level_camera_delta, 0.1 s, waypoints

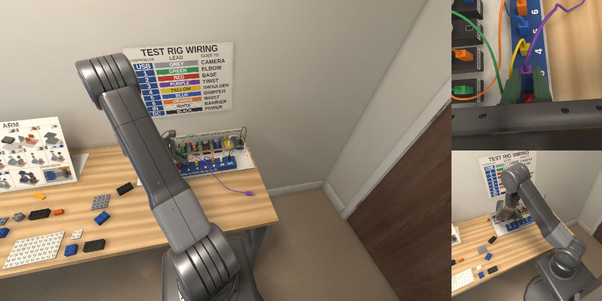R -190 668 626, 62 78 12, 19 0 -98, 16. Base. Head -12 44. Camera 755, 0 70 72, 100 0 0

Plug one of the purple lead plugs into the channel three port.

R501500500500499501484 B501500500 E501499
